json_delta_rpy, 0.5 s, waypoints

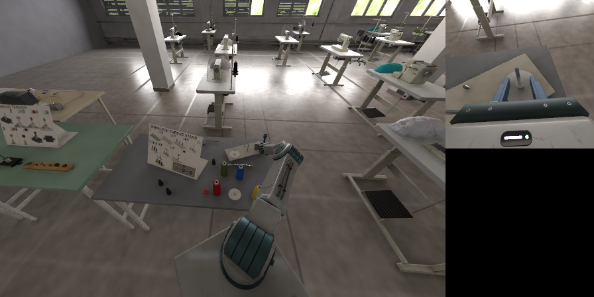R 640 -556 39, 64 -43 -64, -56 -83 0, 42. Base. Head -27 44. Camera -3 112 867, 64 -33 -70, -46 -89 0

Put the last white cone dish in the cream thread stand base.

{"arm": {"position": {"x": -46.3, "y": 50.4, "z": 103.8}, "rotation": {"roll": 0.0, "pitch": 0.1, "yaw": 5.3}}, "head": {"pan": 0.1, "tilt": 0.0}}
